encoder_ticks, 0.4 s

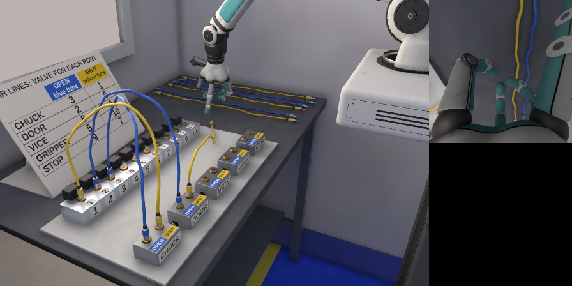R joints 21 64 72 -10 37 136, 684 -270 916, 9 -15 -99, -86 -51 0, 21, tips 0 -18 132, 113 -37 129, 11 15 133, -11 15 133, -107 -34 135. Torso joints 840. Base. Camera 54 900 1442, 42 -77 -47, -88 -47 -1
2290,2774,2868,1934,2464,3595,21,0,-18,132,113,-37,129,11,15,133,-11,15,133,-107,-34,135,840,0,0,2048

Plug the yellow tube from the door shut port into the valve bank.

2290,2800,2853,1931,2453,3599,28,0,-22,132,113,-37,129,12,17,133,-13,18,133,-110,-36,132,840,0,0,2048
